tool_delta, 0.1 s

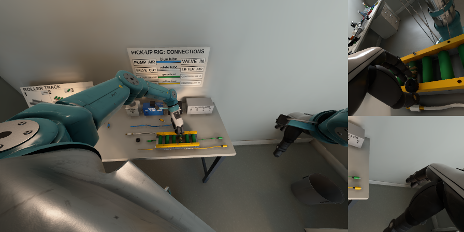R 336 321 199, 0 100 0, 57 0 82, 96, tips 15 -12 123, 21 106 124, 4 106 125. L 17 594 431, 0 100 0, -54 0 84, 34, tips 15 -22 124, 24 -71 125, 7 -71 125. Base. Head 35 47. Camera 668, 0 73 68, 100 0 0

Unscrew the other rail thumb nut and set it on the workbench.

R501499500 L500500500500500500499t500500500m500500500 B500500500
